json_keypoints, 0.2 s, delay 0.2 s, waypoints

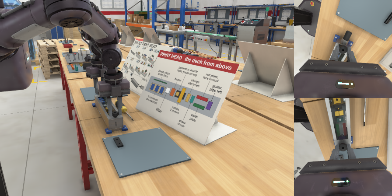R 422 -190 977, 0 0 -100, 100 -1 0, 25. L 417 96 977, 0 0 -100, 94 35 0, 25. Base. Camera 246 -1001 1329, 33 88 -34, 94 -35 0
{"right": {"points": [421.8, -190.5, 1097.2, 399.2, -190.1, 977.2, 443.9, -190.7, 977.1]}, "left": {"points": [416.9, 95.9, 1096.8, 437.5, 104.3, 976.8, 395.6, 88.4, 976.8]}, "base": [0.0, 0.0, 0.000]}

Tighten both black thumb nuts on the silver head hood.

{"right": {"points": [422.2, -190.5, 1097.2, 415.7, -182.5, 977.2, 428.0, -198.3, 977.2]}, "left": {"points": [416.4, 95.6, 1096.9, 425.1, 91.3, 976.9, 407.8, 101.4, 976.9]}, "base": [-0.2, 0.9, 0.000]}
